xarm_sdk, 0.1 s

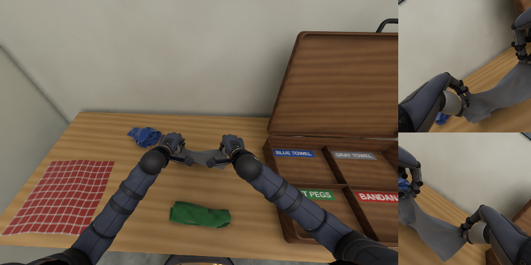R 506 -98 207, 31 12 -94, 95 2 32, 0, tips 15 41 125, 23 47 125, 7 52 126, -10 43 56, -22 42 51. L 520 79 200, 30 -16 -94, -94 11 -32, 0, tips 16 -41 123, 24 -56 125, 6 -55 124, -10 -43 56, -22 -42 51. Base. Head 0 50. Camera 127 0 771, 64 0 -77, 0 -100 0
right.set_servo_cartesian([506.0, -97.9, 206.5, 161.4, -6.0, 93.5])
right.set_gripper_position(0)
right.move_thumb(14.7, 41.4, 125.2)
right.move_index(22.6, 47.4, 124.7)
right.move_middle(6.6, 51.9, 126.3)
right.move_ring(-10.0, 43.2, 55.8)
right.move_little(-21.9, 41.5, 50.7)
left.set_servo_cartesian([519.9, 79.4, 199.8, -161.3, -6.6, -98.9])
left.set_gripper_position(0)
left.move_thumb(16.1, -41.2, 122.6)
left.move_index(24.1, -56.0, 125.0)
left.move_middle(5.9, -55.2, 124.3)
left.move_ring(-10.1, -43.1, 55.9)
left.move_little(-22.0, -42.1, 50.9)
base.move(0.0, 0.0, 0.0)
head.move(0.0, 50.0)

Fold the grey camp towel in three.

right.set_servo_cartesian([517.4, -99.0, 236.5, 160.4, -6.0, 93.6])
right.move_thumb(16.4, 57.0, 119.8)
right.move_index(21.6, 42.8, 122.9)
right.move_middle(5.6, 44.1, 122.2)
right.move_ring(-10.2, 42.9, 55.5)
right.move_little(-21.4, 41.1, 51.3)
left.set_servo_cartesian([531.3, 78.4, 229.7, -160.3, -6.4, -99.0])
left.move_thumb(15.9, -48.2, 120.3)
left.move_index(22.3, -51.6, 123.7)
left.move_middle(5.4, -52.0, 123.0)
left.move_ring(-10.6, -42.5, 56.4)
left.move_little(-21.6, -42.1, 51.0)
base.move(-0.1, 0.0, 0.0)
head.move(0.0, 50.1)
